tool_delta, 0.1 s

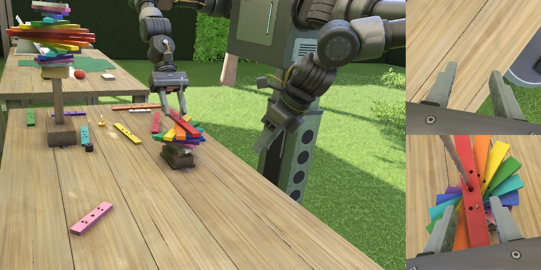R -57 280 909, 30 74 -60, -89 0 -45, 42. L 174 294 735, -34 91 25, 61 0 79, 42. Base. Camera 427, 3 36 93, 100 -9 0

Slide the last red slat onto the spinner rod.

R499500480497500504500 L526508507494502512500 B500500500
